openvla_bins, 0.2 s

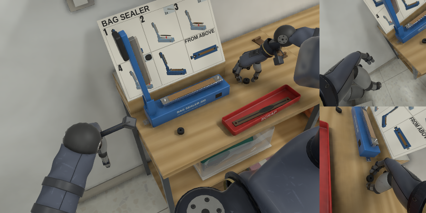R 345 -111 1101, 12 66 74, -96 -10 25, 34, tips 15 23 125, 23 71 126, 7 72 125, -10 40 66, -22 39 59. L -156 123 760, 12 66 74, 41 65 -64, 70, tips 15 -5 124, 24 -89 125, 7 -89 125, -10 -40 66, -21 -39 60. Base. Camera 810, -12 -66 -74

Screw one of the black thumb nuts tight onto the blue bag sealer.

128 130 131 127 128 128 85 128 128 128 128 128 128 128 128 128 128 128 128 128 128 128 128 128 128 128 128 128 185 128 128 128 128 128 128 128 128 128 128 128 128 128 128 128 128 128 128
